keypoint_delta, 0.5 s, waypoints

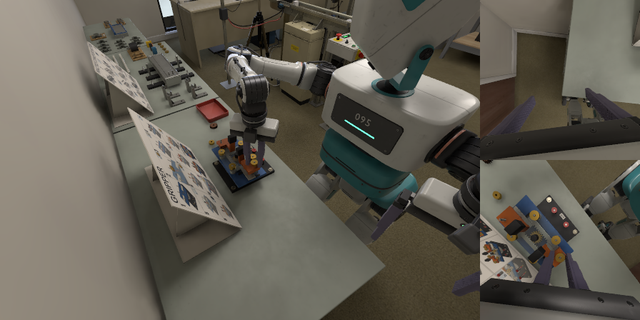R 19 542 497, 0 100 0, 95 0 -32, 29. L 303 444 153, 0 100 0, -70 0 71, 128. Base. Camera 651, -4 73 68, 100 5 0

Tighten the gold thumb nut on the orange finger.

R500500500527500491472500509 B500500500
